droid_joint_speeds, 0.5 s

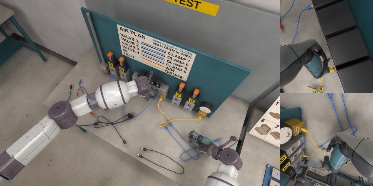R joints 92 60 -57 65 124 -80 97, 831 -434 932, 20 98 -4, 1 -4 -100, 9, tips 24 37 133, 26 79 136, 9 55 93. L joints 109 1 -73 47 66 -84 146, 964 -149 874, 26 -64 -72, 6 -74 67, 0, tips 23 -45 133, 27 -71 136, 9 -56 79. Torso joints 378. Base. Camera 468 -347 1949, 40 25 -88, 49 -87 -3

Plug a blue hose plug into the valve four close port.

[0.00, 0.00, 0.00, 0.00, 0.00, 0.00, 0.00, 0.92, 0.000, 0.000, 0.000, 0.000, 0.000, 0.000, 0.000, 0.000, 0.000, 0.01, -0.03, 0.01, -0.07, 0.00, 0.01, -0.04, 1.00, 0.000, -0.005, -0.003, 0.001, 0.003, -0.003, 0.000, 0.000, 0.000, 0.000, -0.001, 0.000, -0.001]
